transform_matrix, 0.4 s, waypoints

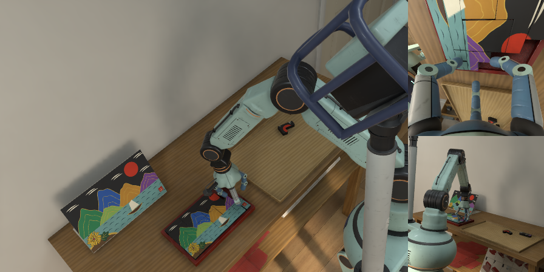R 397 217 41, -17 -10 -98, 86 -51 -10, 58, tips 0 -37 147, 33 19 147, -32 18 147. Base. Camera -226 748 1221, 56 -40 -73, -69 -71 -13
matrix: 0.488 0.857 -0.165 0.397 0.857 -0.506 -0.095 0.217 -0.165 -0.095 -0.982 0.041; gripper: 0.058; thumb: 0.000 -0.037 0.147; index: 0.033 0.019 0.147; middle: -0.032 0.018 0.147
base: 0.000 0.000 0.000

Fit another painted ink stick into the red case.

matrix: 0.488 0.857 -0.166 0.400 0.857 -0.506 -0.095 0.218 -0.166 -0.096 -0.981 0.050; index: 0.032 0.018 0.147; middle: -0.031 0.018 0.146
